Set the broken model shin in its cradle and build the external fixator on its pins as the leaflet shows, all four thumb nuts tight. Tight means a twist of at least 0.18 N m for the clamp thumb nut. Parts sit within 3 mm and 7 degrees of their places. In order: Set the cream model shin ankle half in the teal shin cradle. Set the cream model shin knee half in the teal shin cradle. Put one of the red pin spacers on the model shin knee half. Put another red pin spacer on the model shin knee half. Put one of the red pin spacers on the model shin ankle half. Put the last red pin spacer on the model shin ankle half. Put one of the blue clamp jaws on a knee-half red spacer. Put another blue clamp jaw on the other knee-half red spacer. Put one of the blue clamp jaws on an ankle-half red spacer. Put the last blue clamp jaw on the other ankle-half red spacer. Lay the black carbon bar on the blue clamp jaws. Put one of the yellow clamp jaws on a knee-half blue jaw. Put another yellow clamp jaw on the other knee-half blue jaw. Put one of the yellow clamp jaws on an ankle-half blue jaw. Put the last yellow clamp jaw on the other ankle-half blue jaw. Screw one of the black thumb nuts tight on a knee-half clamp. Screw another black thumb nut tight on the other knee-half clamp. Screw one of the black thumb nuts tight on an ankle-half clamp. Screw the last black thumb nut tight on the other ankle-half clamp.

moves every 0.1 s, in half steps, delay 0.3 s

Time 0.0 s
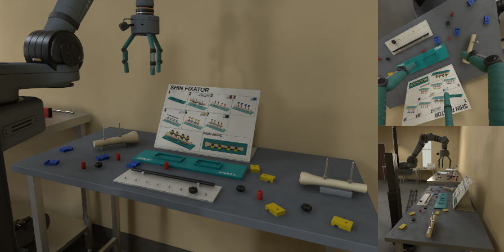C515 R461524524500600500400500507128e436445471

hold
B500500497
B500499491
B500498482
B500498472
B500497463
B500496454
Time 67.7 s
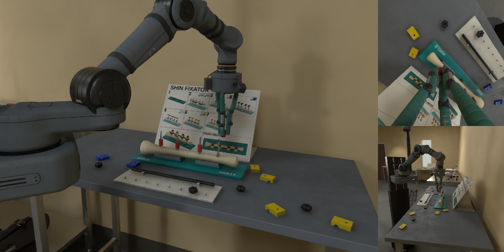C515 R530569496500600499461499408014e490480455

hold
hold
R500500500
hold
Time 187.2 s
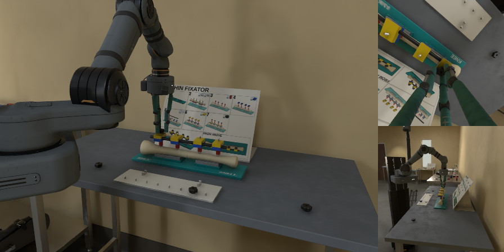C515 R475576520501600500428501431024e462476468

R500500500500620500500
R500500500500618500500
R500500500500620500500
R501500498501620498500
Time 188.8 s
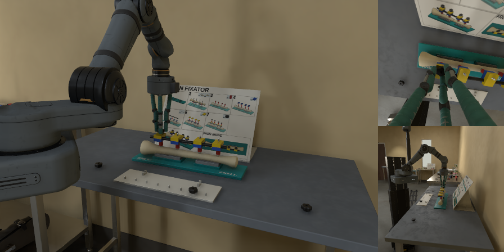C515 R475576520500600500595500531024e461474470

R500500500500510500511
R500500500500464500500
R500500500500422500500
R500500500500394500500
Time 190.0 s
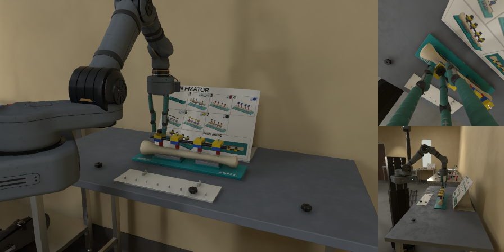C515 R475576520500600500530500596036e462474470

R500500500500382500500
R500500500500382500500
R500500500498382499500
R500500500498382499500
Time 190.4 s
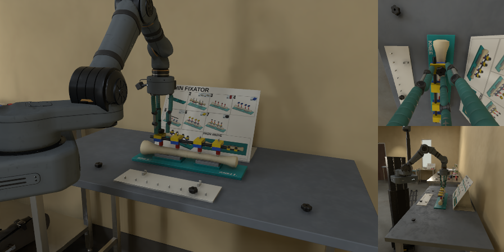C515 R475576520500600500435500576036e462475469

R500500500500382500500
R500500500500380500500
R500500500498380499500
R500500500498382499500
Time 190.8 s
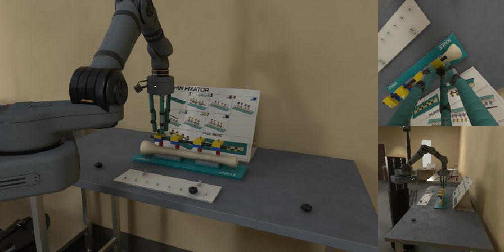C515 R475576520501600500400501509036e462475469

R500500500500382500500
R500500500500382500500
R500500500498382499500
R500500500498384499500
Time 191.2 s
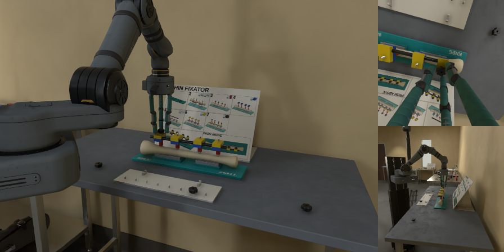C515 R475576520501600500432501427036e462475468

R500500500500392500500
R501500498500406500500
R500500500500444500500
R499500502500478500500
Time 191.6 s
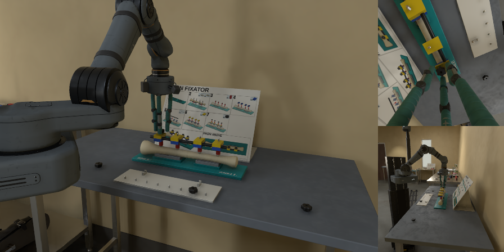C515 R475576520501600500513500401036e462476468

hold
R500500500
R501500498500506500478
R500500500500524500500
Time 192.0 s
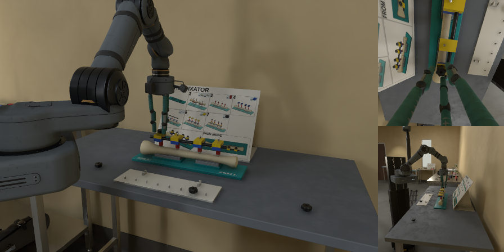C515 R475576520500600501547500412036e463476468

R500500500500546500500e503506499
R500500500500574500500
R500500500500596500500
R500500500500606500500
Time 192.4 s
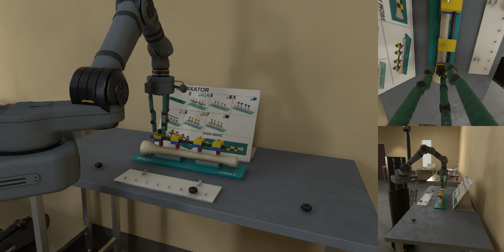C515 R476576520500600501535500406029e463476468

R500500500500608500500
R500500500502608501500
R500500500502608501500
R500500500502608501500
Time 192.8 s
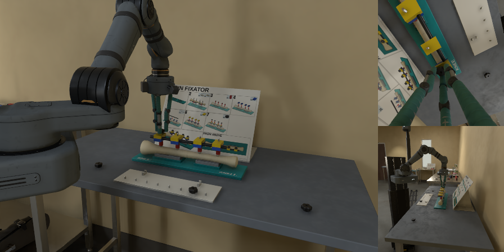C515 R475576520501600500465500406024e462476468

R502500501500608500500
R502500501500606500500
R500500500502606501500
R500500500503608499500
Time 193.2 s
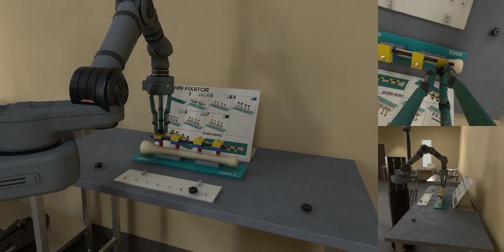C515 R475576520501600500408501461024e462475469

R500500500503610499500
R502500501500608500500
R502500501500606500500
R502500501501608498500e501504498
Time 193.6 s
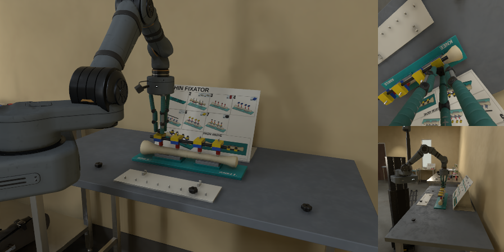C515 R475576520500600500409500541024e462475469

R500500500501608498500
R501500498503606499500
R500500500501606498500
R502500501500608500500
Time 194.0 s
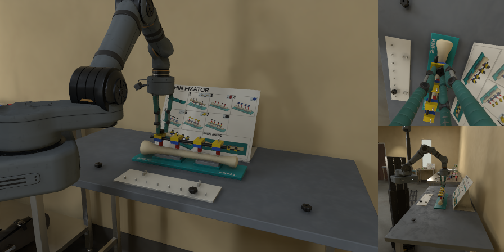C515 R475576520500600500467500595024e462475469

R502500501500608500500
R500500500501608498500
R501500498501608498500
R500500500501608498500
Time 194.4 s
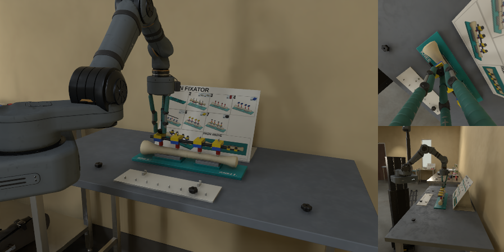C515 R475576520500600500546500589024e462474470

R500500500500604500500
R500500500500580500500
R500500500500554500500
R500500500500528500500
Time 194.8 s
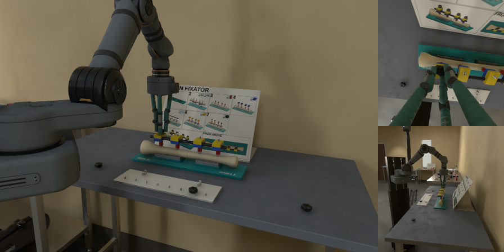C515 R475576520500600501596500530024e461473470

R501500498500512500500
hold
hold
R500500500500506500518
